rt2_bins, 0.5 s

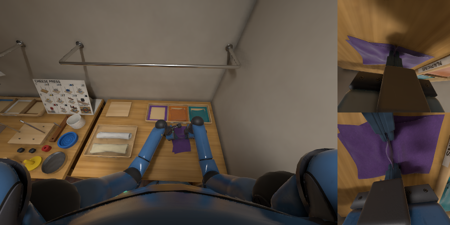R 463 -154 16, 0 16 -99, 100 3 0, 3. L 462 -67 19, 2 -45 -89, 100 2 1, 3. Base. Camera 103 -2 832, 59 -2 -80, -3 -100 0

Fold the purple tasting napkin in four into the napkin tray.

0 128 128 128 128 128 128 252 128 128 131 128 128 128 244 128 128 128
